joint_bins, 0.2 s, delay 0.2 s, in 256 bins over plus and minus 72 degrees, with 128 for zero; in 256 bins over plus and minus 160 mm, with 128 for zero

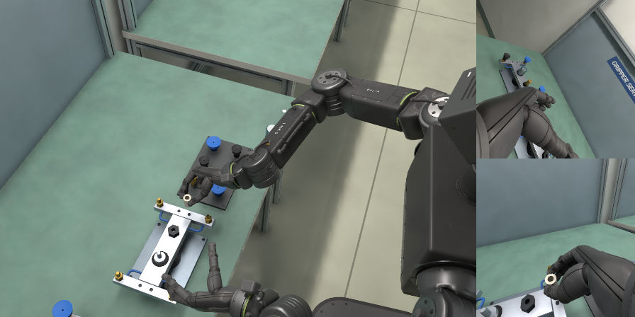R joints 62 37 -80 109 12 -69 136, 592 -61 956, 46 57 -68, 78 -63 -1, 13, tips 13 25 105, 20 49 106, 6 51 105, -8 35 49, -18 34 44. L joints 20 55 -15 142 27 -63 149, 501 179 1135, 63 -77 -7, -69 -60 41, 81, tips 13 10 103, 18 -89 104, 3 -89 105, -11 -90 102, -24 -88 86. Torso joints 738. Base. Camera 333 535 1942, 14 -59 -79, -97 -24 1

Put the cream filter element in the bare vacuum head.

131 117 126 115 134 135 119 2 128 128 128 128 128 128 128 128 128 128 128 128 128 128 128 128 128 128 128 128 128 128 255 128 128 128 128 128 128 128 128 128 128 128 128 128 128 128 128 128 128 128
